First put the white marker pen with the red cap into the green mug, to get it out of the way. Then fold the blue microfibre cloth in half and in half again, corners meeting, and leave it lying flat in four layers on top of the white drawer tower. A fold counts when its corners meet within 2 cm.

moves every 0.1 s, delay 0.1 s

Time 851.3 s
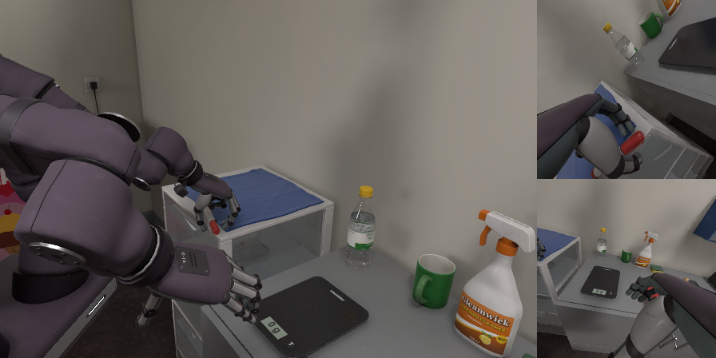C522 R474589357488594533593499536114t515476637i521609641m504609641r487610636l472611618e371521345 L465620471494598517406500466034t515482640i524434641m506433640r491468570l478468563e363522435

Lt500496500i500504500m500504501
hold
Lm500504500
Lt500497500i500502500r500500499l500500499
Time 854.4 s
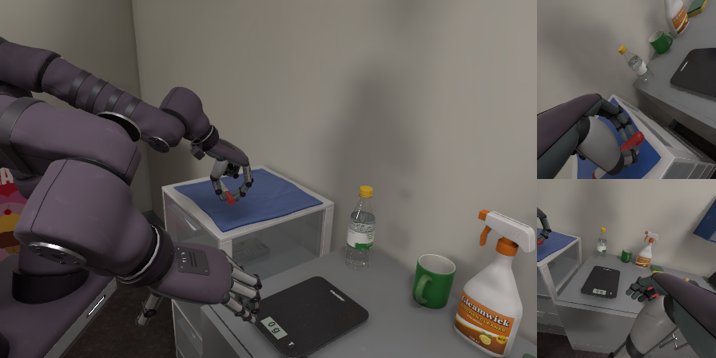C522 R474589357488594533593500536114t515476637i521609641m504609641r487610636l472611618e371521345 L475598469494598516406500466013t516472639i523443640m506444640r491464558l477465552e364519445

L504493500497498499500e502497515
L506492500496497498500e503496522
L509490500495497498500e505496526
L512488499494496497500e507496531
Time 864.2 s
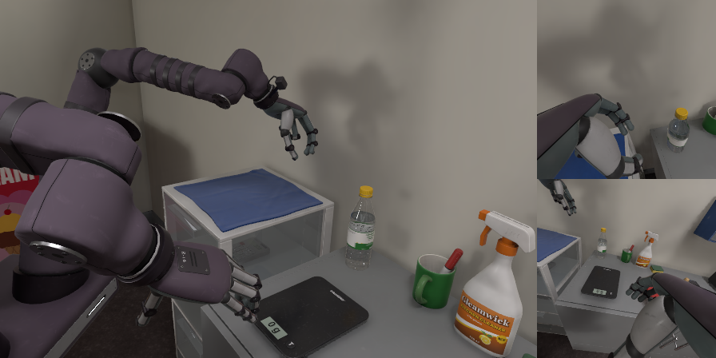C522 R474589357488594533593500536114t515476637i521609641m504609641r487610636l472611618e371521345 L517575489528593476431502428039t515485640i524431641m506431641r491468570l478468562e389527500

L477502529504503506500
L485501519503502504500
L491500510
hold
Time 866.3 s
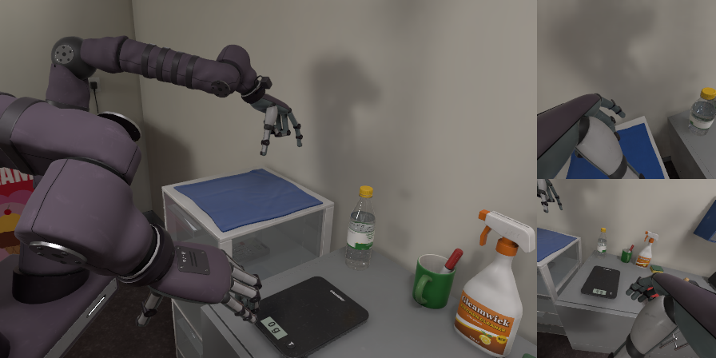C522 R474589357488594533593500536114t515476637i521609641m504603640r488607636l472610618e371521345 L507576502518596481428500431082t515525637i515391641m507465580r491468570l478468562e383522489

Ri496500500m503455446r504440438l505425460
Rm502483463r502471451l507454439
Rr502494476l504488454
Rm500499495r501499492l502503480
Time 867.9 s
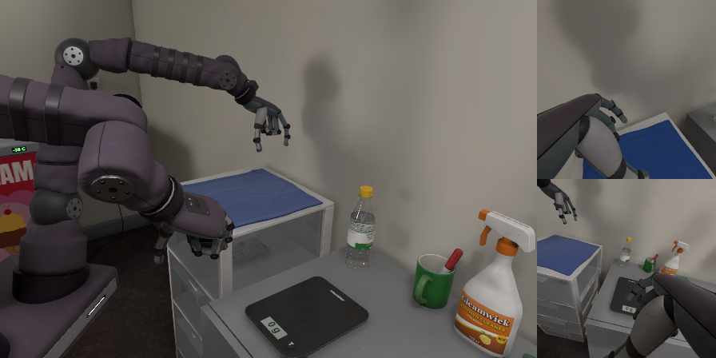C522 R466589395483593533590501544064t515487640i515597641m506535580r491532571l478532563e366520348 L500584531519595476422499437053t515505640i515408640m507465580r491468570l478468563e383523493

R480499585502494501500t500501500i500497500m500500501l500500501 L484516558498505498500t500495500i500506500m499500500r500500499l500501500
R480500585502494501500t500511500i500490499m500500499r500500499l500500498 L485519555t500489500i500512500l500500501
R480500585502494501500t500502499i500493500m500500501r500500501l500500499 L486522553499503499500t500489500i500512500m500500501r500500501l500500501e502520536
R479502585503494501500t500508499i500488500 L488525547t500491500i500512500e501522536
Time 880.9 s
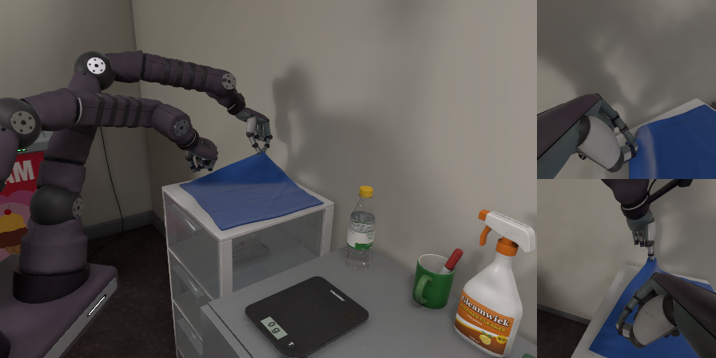C522 R443605535473587542584500554000t515536640i515549640m507535577r491532568l478532560e376546430 L492598560520594471417500444000t516466639i515451638m507463566r491464557l477465552e385531509

R514474474t502519493i503483491m500501498r500501499l500501499e503488486 L501496499
R510482481t504532486i506471483m500500496r500500496l500501497e503492491 L500496499
Rt505537482i507467479m500500496r500500496e503497495
R501495496m500500496r500500496l500501497
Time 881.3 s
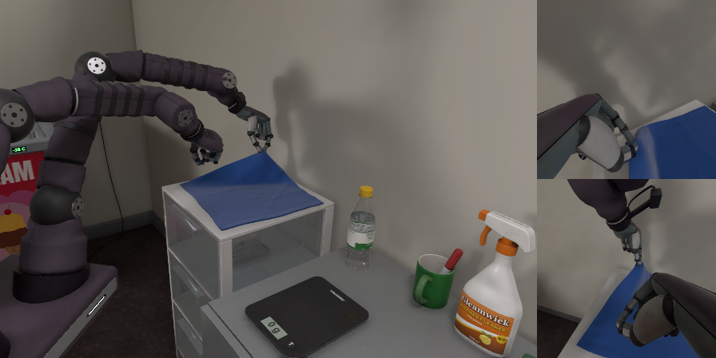C522 R448597527473587542584500554000t515538639i515547639m507535577r491532567l478532560e377541424 L493597560520594471417500444000t516466639i515451638m507463566r491464557l477465552e385531510

Rm500500496r500501496l500501497
Rm500500496l500501497
Rm500500496r500501497l500501497
Rm500500496r500501497l500501497
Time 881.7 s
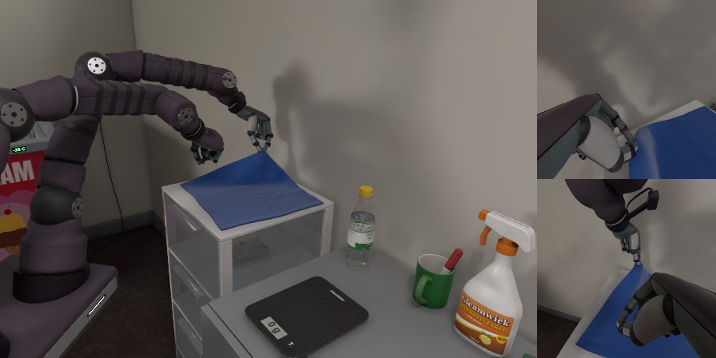C522 R448597527473587542584500554000t515539639i515547639m507535572r491533563l478533556e378541423 L493597560520594471417500444000t516466639i515451639m507463566r491464557l477465552e385531510

Rm500500496r500501497l500501497
Rm500501496r500501497 Li506532481
R498500499r500501498l499501498
Rm499502498r499502498l499501499
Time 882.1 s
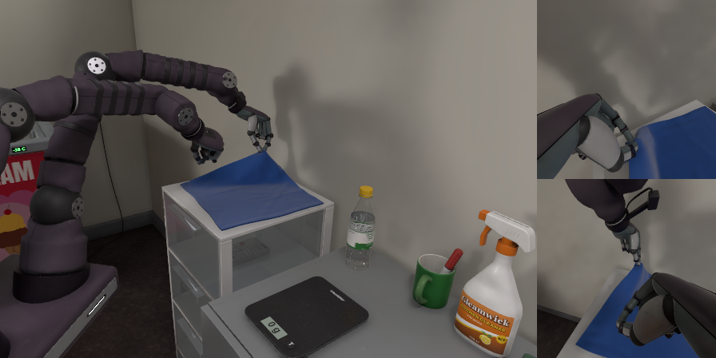C522 R448597527473587542584500554000t515539639i515547639m507536567r491535559l478534553e378541423 L493597560520594471417500444000t516466639i516451639m507463566r491464557l477465552e385531509

hold
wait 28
R495504505501501499500t504532485i506471482m500500501r500500501l500500501 L498500499
R490510511t502517493i503484492m500500502r501498505l501498504 L498501499
R482519519501502498500t500495499i500504499m500499507r500499508l501497508 L497501499
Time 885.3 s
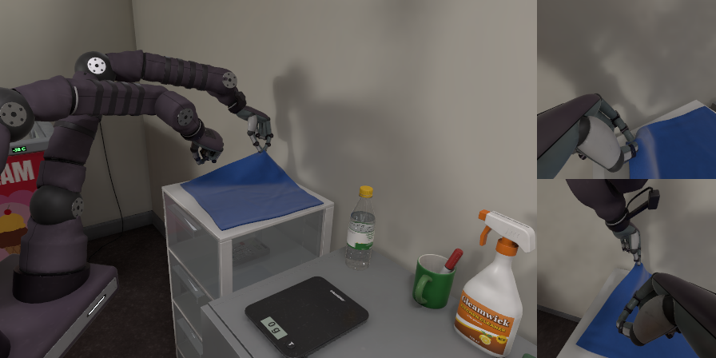C522 R447597527473587542584500554000t515539639i515547640m507538566r490536558l477535552e377541423 L493597560520594471417500444000t516466639i516451639m507463566r491464557l477465552e385531509

R479524524501502498500t500492500i499506501m500498508r501497510l500499507 L497501500
R475529527502502497500t500483500i499516501r500497508l500499506 L497501499
R477528526502502498500m500500503l500499504 L498502499
R483520518i500509500m500500503
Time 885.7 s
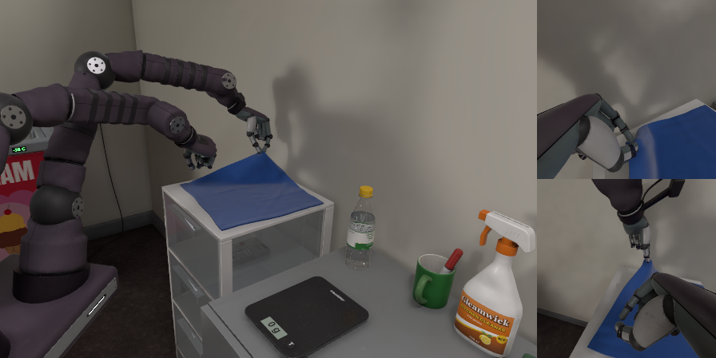C522 R441605535476587544585497552000t515530639i515554640m507536574r491533568l477533560e372544429 L492598560520594471417500444000t516466639i516451639m507463566r491464557l477465552e385531509

R491509509501501499500m500499506 Le496503506
Rm500499505 Le494505509
R499499499 Le492505510
R499499499t500498500i500501500 Le493506510
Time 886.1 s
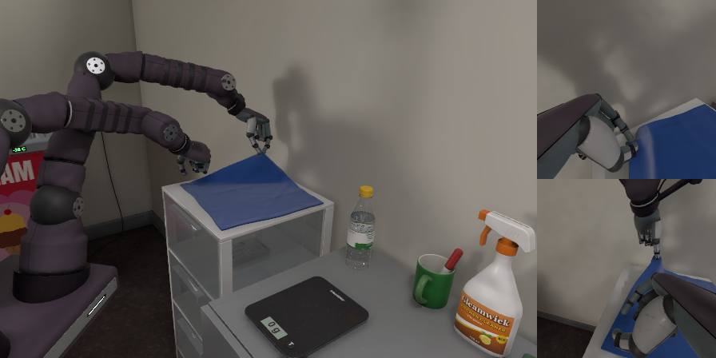C522 R437610540478586545586495551013t515521639i515563640m507535580r491532570l478532563e369547433 L492598560520594471417500444000t516466639i516451639m507463566r491464557l477465552e384532510

R497505501 L499500499
R495513504 L498500499
R495520505 L498501499
R496521503 L497501499
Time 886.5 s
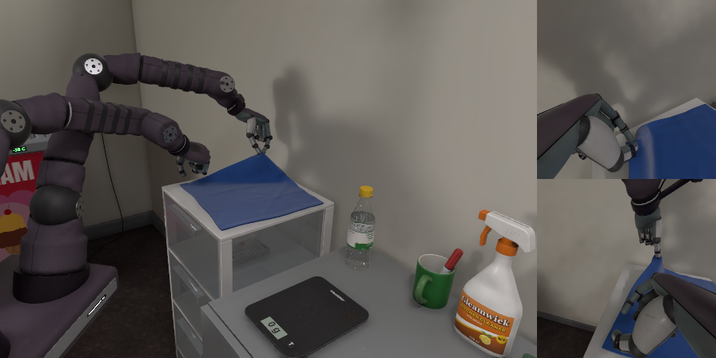C522 R437611541478586545586495551015t515519639i515564640m507535580r491532570l478532563e369548433 L492598560520594471417500444000t516466639i516451639m507463566r491464557l477465552e382533512

R498520500 L498502499
R499518499 L498502499e497502504
R499513499 L498501499e497503505
R499506499 Le497502504
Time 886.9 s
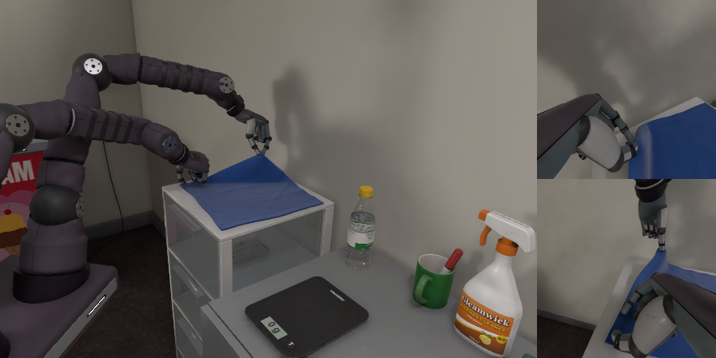C522 R436619542478586545586495551016t515519639i515564640m507535580r491532570l478532563e369550435 L491599560520594471417500444000t516466639i516451639m507463566r491464557l477465552e382533512

R499503499
Rt498500501
Ri500501500
Ri499501501
hold
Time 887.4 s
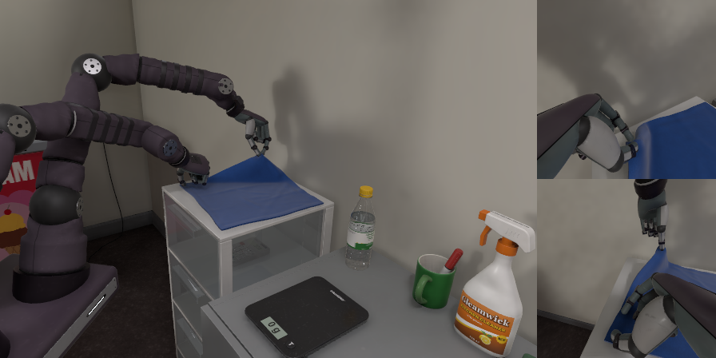C522 R436620542478586545586495551016t516519640i515565640m507535580r491532570l478532563e370550435 L491600560520594471417500444000t516466639i516451639m507463566r491464557l477465552e381533513

R499503499500501499500t498503500i500497500
R500503500t499511498i501489497m500500498r500501499l500500498
R501503501t500522495i502479492m500500496r500500496l500500497
R502502501t501533489i504470485m500500496
R503501501t502530489i504473486m500500496r500500496l500501497
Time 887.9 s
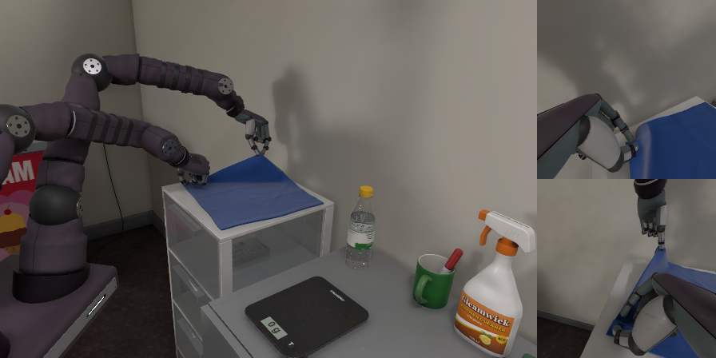C522 R436621542479586546586495550000t517530638i516554638m507535578r491532569l478532561e369551436 L491600560520594471417500444000t516466639i516451639m507463566r491464557l477465552e381533513

R503500501t502526489i504475487m500500496r500501496l500501497 L499498498501500500500
R503500501t502526489m500500496l500501497
R502500501t502528488i504474486m500500496r500501497l500501497
R502500501i504473486m500500496r500501497l500501497
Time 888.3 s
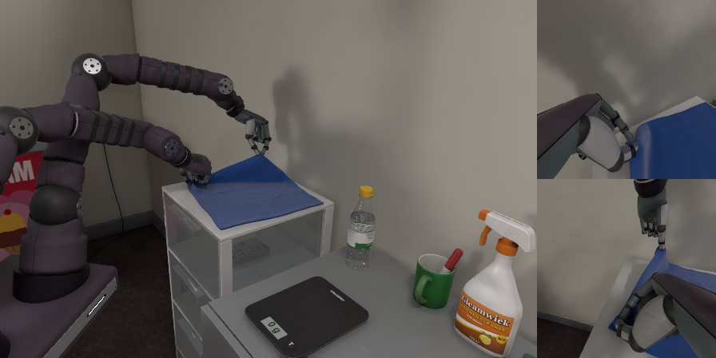C522 R438621543479586546587495550000t517535637i516550637m507535573r491533563l478533558e370552436 L491600560520594472417500444000t516466639i516451639m507463566r491464557l477465552e381533513

R502500501t501527489i503474487m500500496r500501497l500501497
Rt501525491i503477489m500501497r500501497l500501497
Rt501522492i503481491m500501498r500501497
Ri502480491m500502498r500502498l499501498
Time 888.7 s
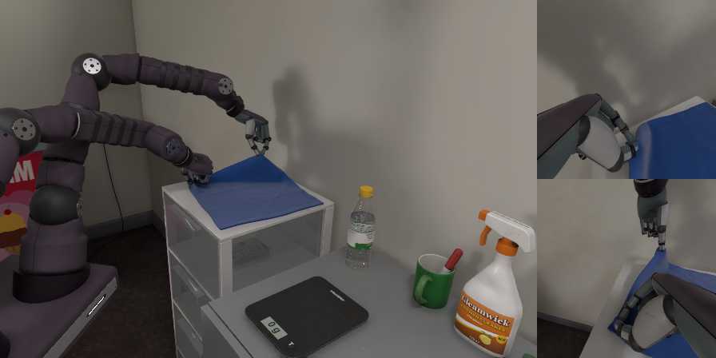C522 R438621544479586546587495550000t518534638i517549638m507535568r491534560l478534554e371553436 L491600560520594472417501444000t516466639i516451639m507463566r491464557l477465552e381533512

Rt502532486i505472484
R500501499t503534485i506470483
Ri505470482
hold
Rt502535484
R500500499i505470481
R501495497 L500498500
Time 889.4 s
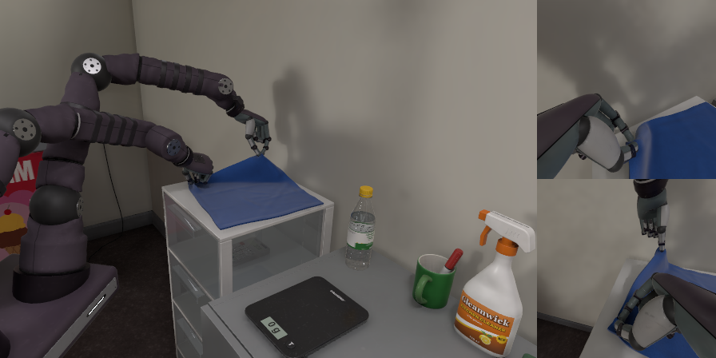C522 R439621544479586546587495550000t517534639i516548638m507537566r491536558l477535552e371553437 L491600560520594472417500444000t516466639i516451639m507463566r491464557l477465552e381533513

R502488495i505469481 L501497500
R504480493 L501496499
R504474491 L501495498
R505472489 L500495499
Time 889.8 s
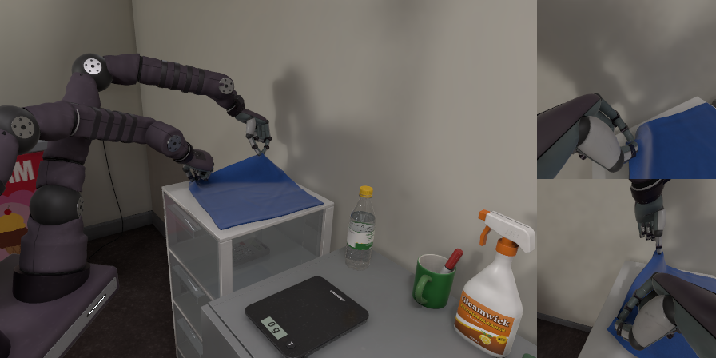C522 R440617542479587545587495550000t517535639i516548639m507537566r491536558l477535552e371551435 L491599560519594472417500444000t516466639i516451639m507463566r491464557l477465552e381533513

R506472487 L500496499
R508473483t502535484 L500496500
R510472479 L500496499
R512472475 L500496499
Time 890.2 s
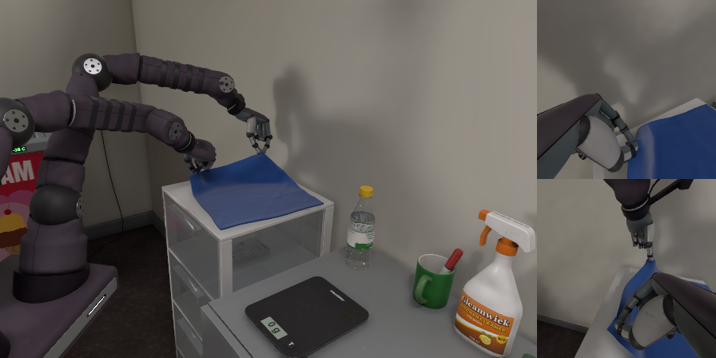C522 R442607538479586546587495550000t517535639i516548639m507537566r491536558l477535552e372547431 L492598560520594472417500444000t516466639i516451639m507463566r491464557l477465552e381533513

R513473473 L500496499
R512477476 L500496499
R508482481i505468481 L500497499
R504489489 L500497499
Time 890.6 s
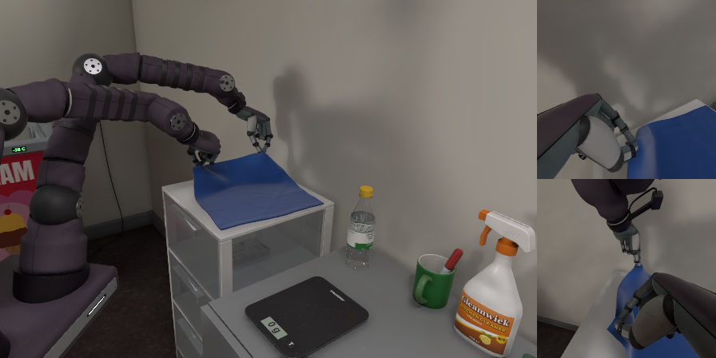C522 R447599530479586546587494550000t517535639i516548639m507537566r491536558l477535552e374541425 L492597560520594472417500444000t516466639i516451639m507463566r491464557l477465552e381533513

Ri506468480
Rt503536483i506468480
hold
Rt503536483
R499498498
R503497493501499501500 L504497493503501502500
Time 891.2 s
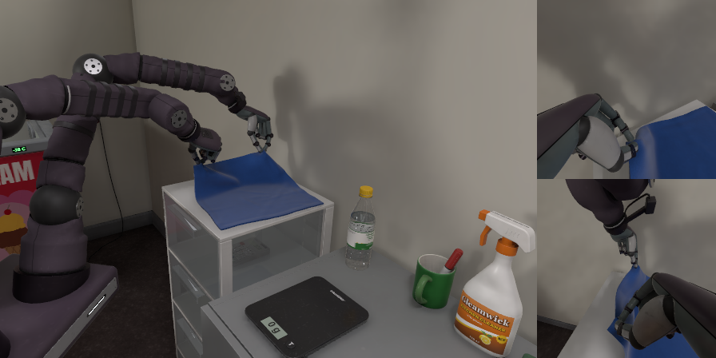C522 R448597527479587546587495550000t516535639i515547639m507537566r491536558l477535552e374539423 L493597560520594472417500444000t516466639i516451639m507463566r491464557l477465552e382533513

R508494486501499503500 L511494485507501505500
R516492476502498505500 L520490473512502508500
R522490468503497506500 L526488465515502511500
R527493461505498507500 L530489461517503512500
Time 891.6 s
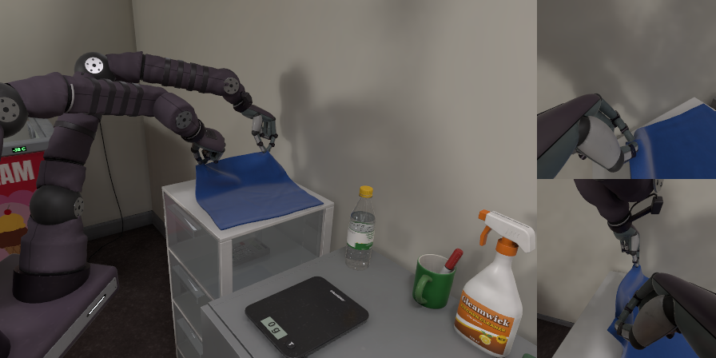C522 R450595524476585546586497551000t516535639i515547639m507537566r491536558l477535552e377537419 L496595556514597478417500445000t516466639i516451639m507463566r491464557l477465552e384532511

R529498458506498507500 L532493459518502512500
R529505457506499506500 L535500457518502511500
R528509457506499505500 L537505454519501510500e536519511
R526514460506500504500 L538511453519500510500
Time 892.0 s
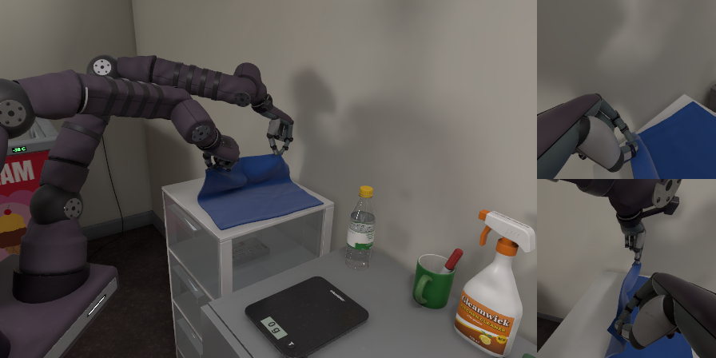C522 R461595508468579552585500553000t517535639i515547639m507537566r491536558l477535552e388534408 L507594541498600501415499447000t516466639i516451639m507463566r491464557l477465552e392533510

R524518463506500504500 L537516454518500510500
R520521468505500503500 L532520459515500509500
R518523471504499503500 L527522465512500507500
R515524476503499502500 L522524471510500506500
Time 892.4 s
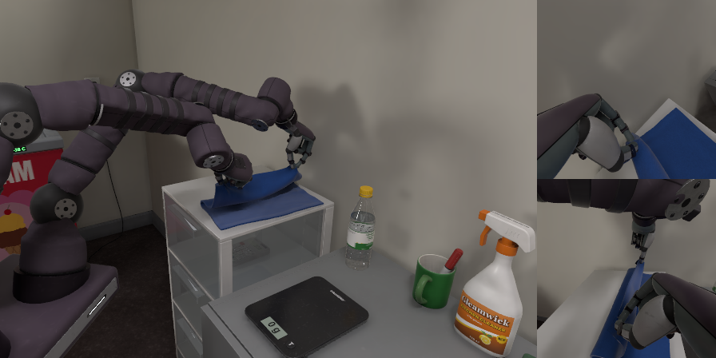C522 R469601496465574557585500553000t517535639i515547639m507537566r491536558l477535552e398534397 L519600527486597521415499447000t516466639i516451639m507463566r491464557l477465552e408542512

R513525478 L519526474509500505500
R512526481502500501500t503536483 L518529476508501504500
R511526481502500501500 L516530477507501504500e531524494
R509523484 L514526481506501503500
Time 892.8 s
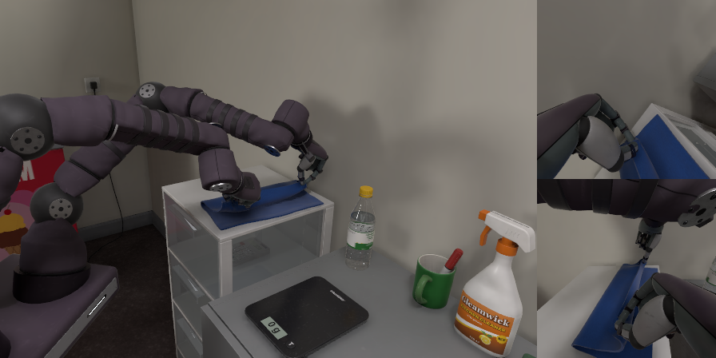C522 R474610489463572559585500553000t517535639i515547639m507537566r491536558l477535552e405537391 L526609519481593531415500447000t516466639i516451639m507463566r491464557l477465552e421549510

R507519487502500501500 L511521485505500503500
R504511492t502528488i505475486m500499502r500499502l501499502 L506511490t502473489i504525486m500500502r500501502l501501502
Rt500509496i502493496m500499505r500497507l501497506 Lt500491497i501508496m500504505r500503507l501503506
Rt499494500i500507501m500498512r500498509l501498507 Lt499505501i500494501m500502511r500504509l501502506
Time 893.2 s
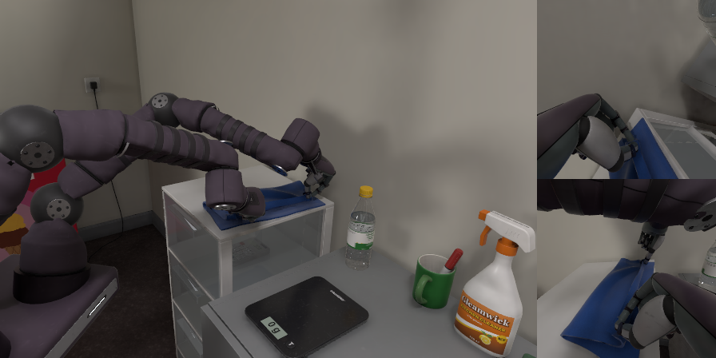C522 R477617485462570560585500553000t517535639i515548639m507536566r491535559l477534553e411540387 L530616514478591536415500447000t516466639i516451639m507463567r491465558l477465553e428556508

Rt498491500i499510501r500499507l500499506 L499499500t499507501i499492502m500501507r500503509l500501506
Rt498490501i499509501r500499506l500499506 Lt498508501i499492502m500500505r500501506l500501506
Rt499495501i500505501m499500503l500499504 Lt499505500m500500503r500500504
Ri500501500m499500502 Lt500501500i500499500
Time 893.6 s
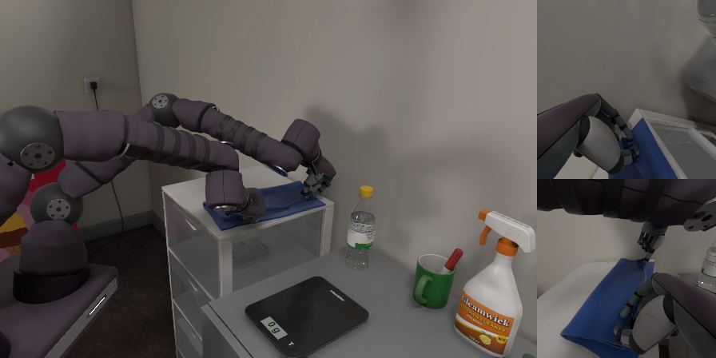C522 R477617485462570560585500553005t515526639i515558640m507535578r491533569l478532562e411540387 L530616514478591536415500447004t515474640i515442641m507466576r491468569l478468561e429556507

Rt500496500i500504500 Lt500503500i500497499m499500503
R499497499 L499497499t500504500i500496499m499499502
R499496499 L499495499t500504500
R499493499 L499488499m500499501
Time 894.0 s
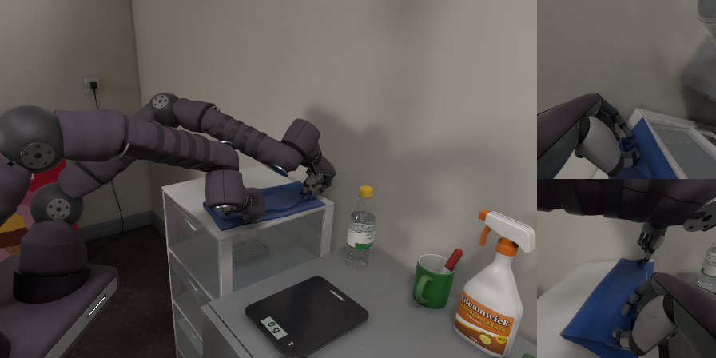C522 R477616485462570560585500553011t515522640i515562641m506535579r491532570l478532563e411540387 L530616514478591536415500447010t515477640i515439640m506465579r491468570l478468563e429556507

R499490499 L498480499
R499487499 L496468499
R499486499 L493460500
R498483499 L481461502494503497500e474478506
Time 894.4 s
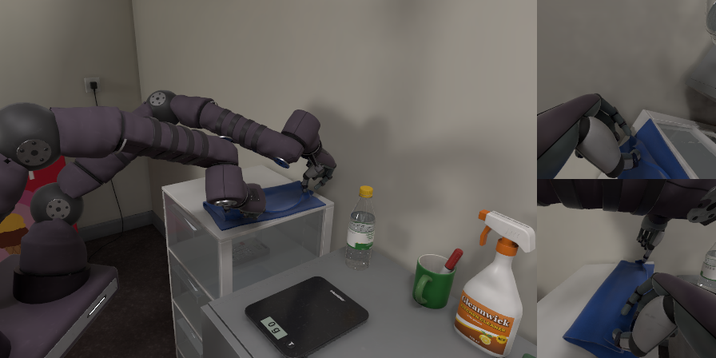C522 R477613484462571560585500553012t515522640i515562641m506535579r491532570l478532563e410539387 L530609514478591536415500447012t515478640i515437640m506465580r491468570l478468563e428554506

R498480500 L467467506487506494500e450468515
R498477500 L453476509481509491500e428458516
R498478500t500499500i500501500 L446482509478511490500
R499483498498501499500 L447488506479510491500
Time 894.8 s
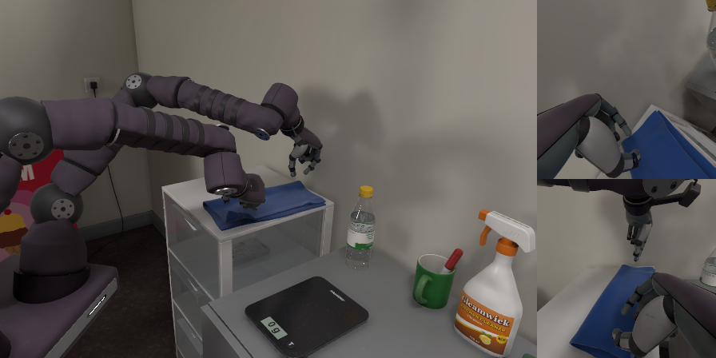C522 R476607485462571560585500553012t515522640i515562641m506535579r491532570l478532563e407537387 L519599516487596523411499454012t515478640i515437640m506465580r491468570l478468563e413544510

R499489498497501498500i500501500 L452491504481509492500
R497494498495501497500 L457494503483508493500
R498496497494501497500t500498500i500502500 L460496503484507493500t500501500
R496496498494501496500 L462498501486507494500
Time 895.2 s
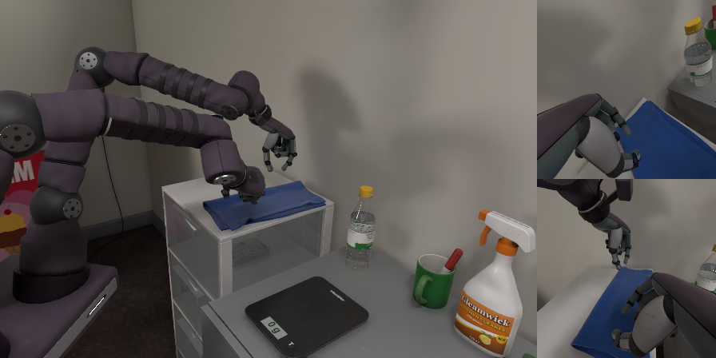C522 R476603484465574557585500552013t515521640i515563641m506535579r491532570l478532563e404535388 L503596517497600502406498465012t515478640i515437640m506465580r491468570l478468563e389528502

R497496498494501496500i500501500 L463498500487507494500
R497497498494501496500t500498500i500501500 L460501498487508495500t500502500i500498500e482489473
R496499498493501495500 L453504494486509496500
R496501497491502494500t500498500i500502500 L445509488485511497500t500503500i500497500
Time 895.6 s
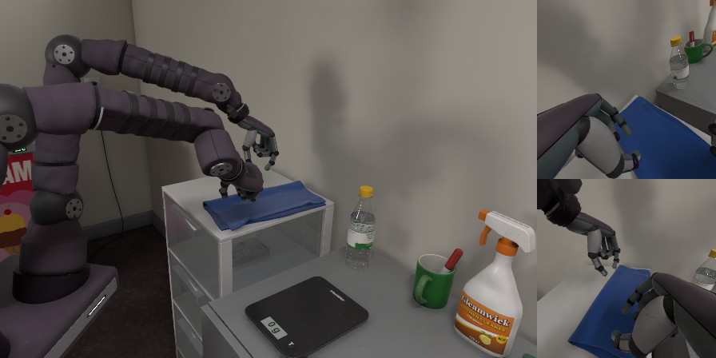C522 R476603483468579552586501551016t515519640i515565641m506535579r491532570l478532563e400533391 L490597517503599486404500474014t515480640i515436640m506465580r491468570l478468563e381521486

R495503497490502493500 L442513484485512498500
R495503497490502494500t501498500i500502500 L442516482485513498500t500503500i500497500
R496503497492502495500 L446517482486512498500
R497502498493501496500t500498500i500501500 L452515483487511498500t500502500i500498500
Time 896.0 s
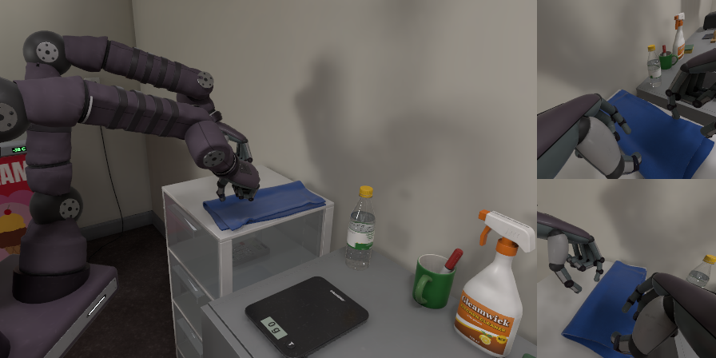C522 R475604482475587543587500549019t515517640i515567641m506535579r491532570l478532563e394532396 L471601511504595469401500487018t515483640i515433640m506465580r491468570l478468563e372519480

R497501498495501497500i500501500 L464511486490508499500
R498501498496501497500 L475507491493506500500
L487504495
R499500499
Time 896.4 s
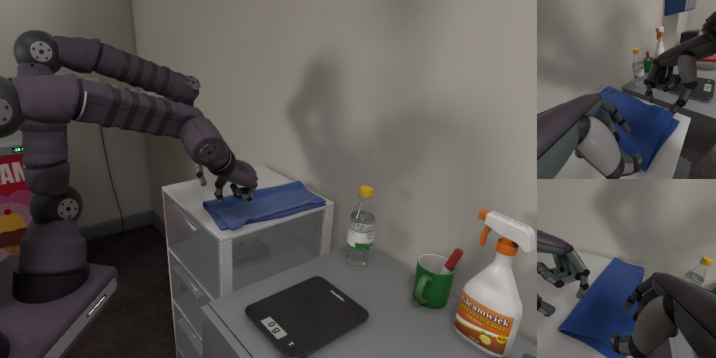C522 R475605481479590538588500548021t515515640i515568641m506535579r491532570l478532563e391531399 L459605507502591459400501496020t514484640i515432640m506465580r491468570l478468563e368518479

L498500498
hold
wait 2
R498502496501501497500 L502503496500498497500
R497506493503503493500 L505507493500497494500
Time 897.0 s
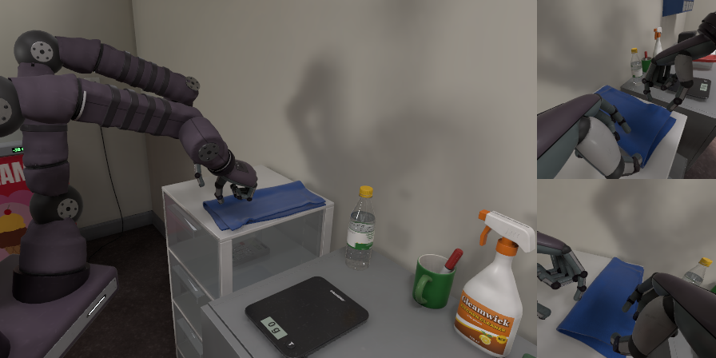C522 R475605481480590538588500548021t515515640i515569641m506535579r491532570l478532563e390531399 L458605506501591458400500497020t514484640i515432640m506465580r491468570l478468563e368519479

R497511490506505488500 L509512490500495491500
R497514488509507485500 L510514488500494489500e500500500
R497516487509508484500 L510516489500494490500
R497517487509508485500 L509516490501495491500
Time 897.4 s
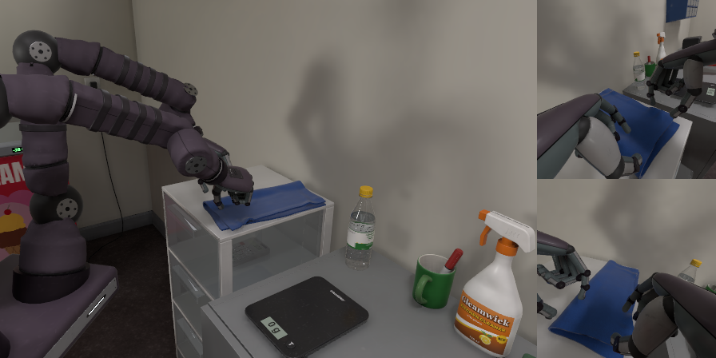C522 R475609479492590544589487543021t515515640i515569641m506535579r491532570l478532563e387528396 L462609503511590458401509492020t514484640i515432640m506465580r491468570l478468563e367519479

R497517489506506489500 L507515493501496493500
R498517492504503493500 L504515495
R498516496 L501514497
R499515498 L500513498500500499500
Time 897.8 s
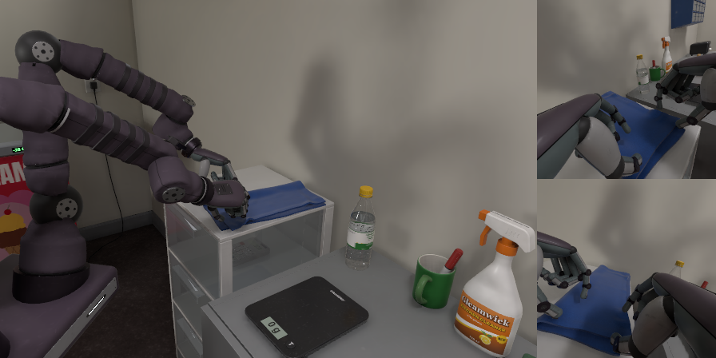C522 R475615476509586551589470535021t515515640i515569641m506535579r491532570l478532563e388527390 L465615501521589460402518487020t514484640i515432640m506465580r491468570l478468563e368519481

R498511499 L500508499500500499500
R499505499
L497500502
L495500505t500501500
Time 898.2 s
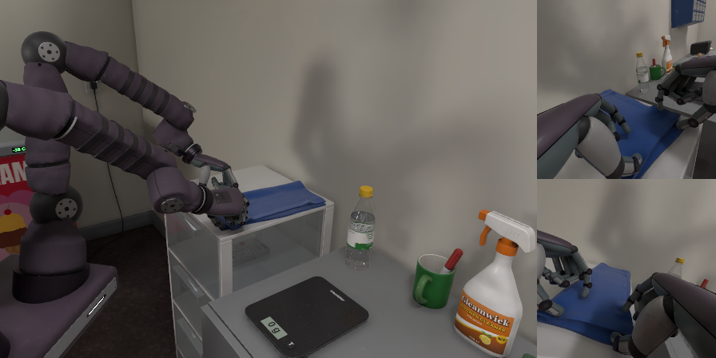C522 R475619476510585551589469535020t516516639i515569641m506535579r491532570l478532563e392528388 L465618501522589460403519487021t515484640i515432640m506465580r491468570l478468563e369519483

L494500508t500501500
L494500509
Rt498498500 L494499509t499502500
L494499508
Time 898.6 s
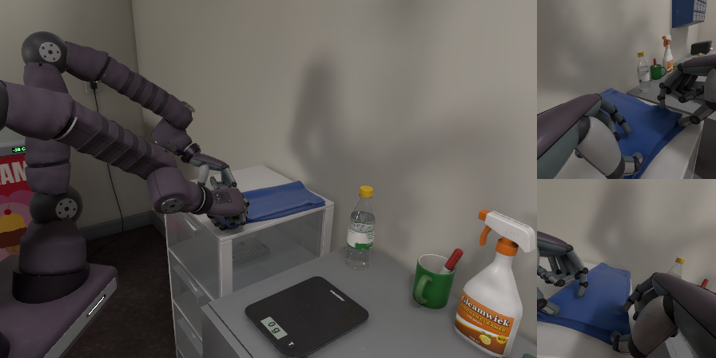C522 R475619476510585551589469535020t516517639i515569641m506535579r491532570l478532563e392528388 L464618503522589460403519487020t516484640i515432640m506465580r491468570l478468563e369519484

Rt498497501 L496499505t498502500
hold
Rt497497501 L499499500
Lt497502500
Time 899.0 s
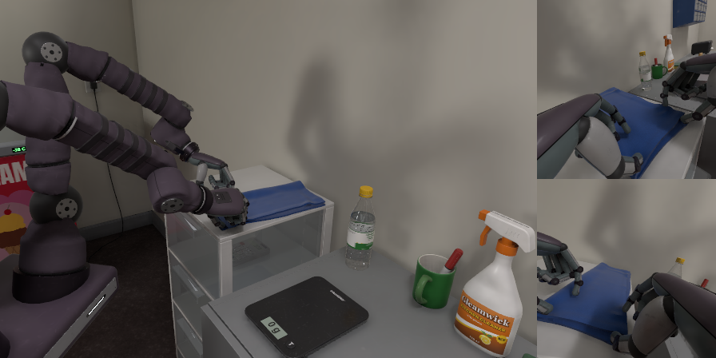C522 R475619476510585551589469535020t516517640i515569641m506535579r491532570l478532563e392528388 L463618505522589460403519487021t516484639i515432640m506465580r491468570l478468563e370519484

Rt497496500
R499500499
R500495500t497496500 L499500499500501502500
R501489501 L500501499500502503500
R503488502497498504500t497496500 L500501499500502505500t497502500
R504491504495495509500t499499500 L500501499500502505500
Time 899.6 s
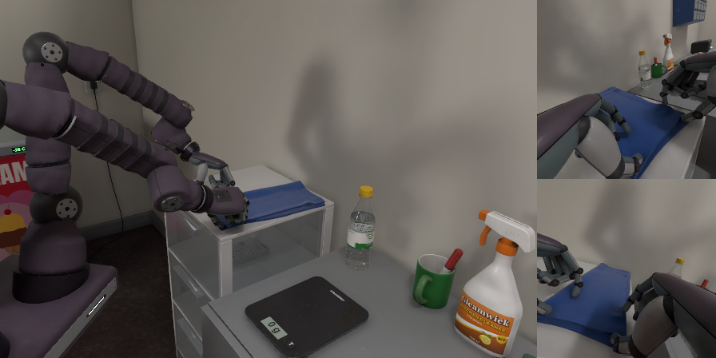C522 R475617476510585551589469535023t514514640i515569641m506535579r491532570l478532563e391528389 L463619505520589459402517488021t515484639i515432640m506465580r491468570l478468563e370519484

R506496506492493513500t501502500 L500501499500502505500
R507500507491492515500t502503500 L500502499500503505500
R506502506492493514500e511514522 L500502499500503505500
R505504505493494512500 L500502499500503505500
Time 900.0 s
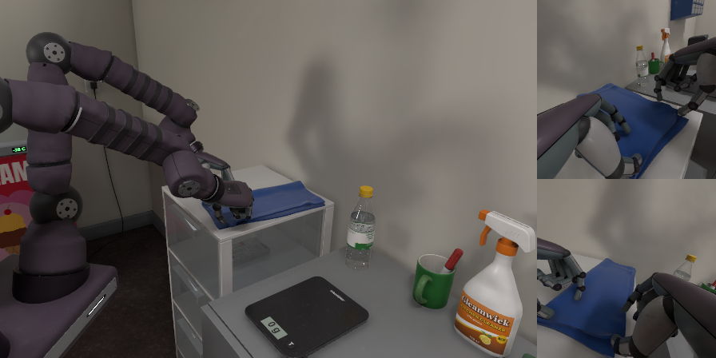C522 R476616478494589545589484543023t514514640i515569641m506535579r491532570l478532563e391529394 L463619505514590459401511490021t515484639i515432640m506465580r491468570l478468563e371520485

R503508503496496507500 L499502498500502505500t498502501
R501511502 L499502498500502504500
R500509500 L499502498500501503500
Rt500504500i500496500 Lt499498500i500504500
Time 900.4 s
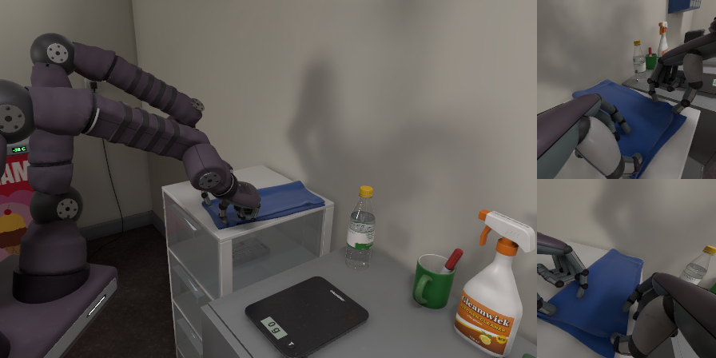C522 R477619479482591538588497548022t515515640i515569641m506535579r491532570l478532563e395533399 L463620505507591458400504493020t515484640i515432640m506465580r491468570l478468563e373520486

R501501500500500500500t501513498i501487497m500500499r500500499l500500499 L500502499t500488498i501513497m500500498r500499498l500500499
R502501501t502527493i503474490m501500496r500500496l500500497 L502502499t502474494i503525491m500500496r500500496l500500497
R504501502t503537487i504465483 L504501499t503462488i504534484r500500496
R504500502t502530489i503472486m500500496r500500496l500501497 L505500499t502469489i503527487m500500496r500500496l500500497
